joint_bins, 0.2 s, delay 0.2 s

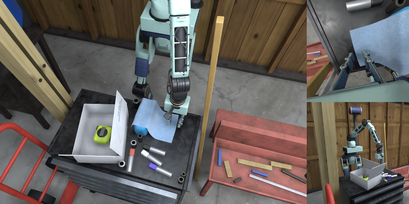R joints -20 52 0 100 -1 28 21, 500 176 43, 1 0 -100, 0 -100 0, 32. Torso joints 405. Camera 1037 235 984, -54 -16 -82, -27 96 -1

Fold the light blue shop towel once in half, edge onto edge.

129 132 128 125 128 127 127 58 128
